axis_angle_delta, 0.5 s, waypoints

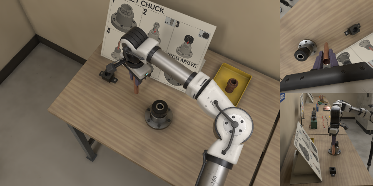R 674 378 150, -1 0 -100, 34 94 0, 19. Base. Camera 243 94 1040, 39 24 -89, 52 -86 -1

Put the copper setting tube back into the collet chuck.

position: 0.0 0.0 2.5; rotation: -0.77 -0.19 -0.60 0.8; gripper: 0.0
base: 0.0 0.0 0.0
